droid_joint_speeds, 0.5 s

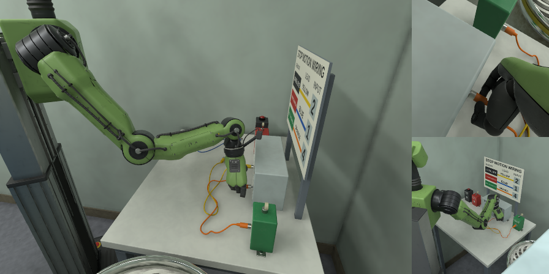R joints 29 19 71 -99 116, 565 -361 897, 34 25 -91, -46 -80 -39, 2, tips 18 34 106, 19 57 108, 7 45 63, -10 44 56. Torso joints 809. Base. Camera 237 -893 1406, 30 84 -45, 94 -35 -2

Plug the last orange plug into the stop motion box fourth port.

[0.00, 0.00, 0.00, 0.00, 0.00, 1.00, 0.000, 0.000, 0.000, 0.000, 0.000, 0.000, 0.000, 0.000, 0.000, 0.000, 0.000, 0.000, 0.000, 0.000, 0.000, 0.000]
